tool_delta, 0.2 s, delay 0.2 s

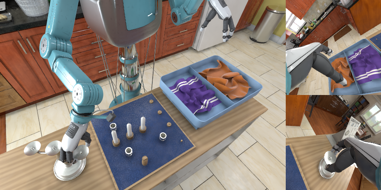R -208 550 214, -2 100 -1, -56 -2 -83, 48, tips 15 16 125, 24 79 126, 6 79 125. L 316 341 659, 0 100 0, -70 0 72, 96, tips 15 12 123, 21 -106 124, 4 -106 125. Base. Camera 713, 1 75 66, 100 -2 0

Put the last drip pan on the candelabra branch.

R500500505500500500485t501504500i500498500m500497499 B500500500
